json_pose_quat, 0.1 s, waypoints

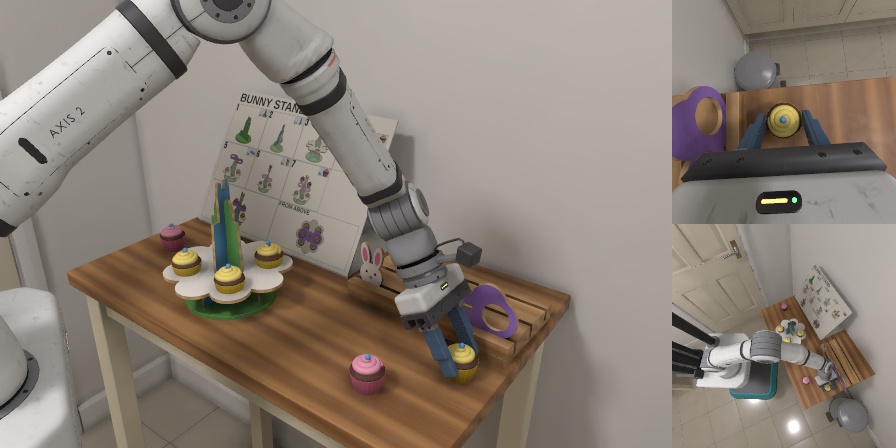R 662 -107 30, 22 -45 -86, -90 -43 0, 50. Base. Camera 210 -640 553, 40 81 -42, 90 -44 0
{"arm": {"position": [0.662, -0.107, 0.030], "rotation": [0.139, 0.816, -0.515, 0.221], "gripper": 0.050}, "base": [0.000, 0.000, 0.000]}

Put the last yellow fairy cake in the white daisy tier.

{"arm": {"position": [0.662, -0.107, 0.075], "rotation": [0.138, 0.818, -0.515, 0.216], "gripper": 0.048}, "base": [0.000, 0.000, 0.001]}
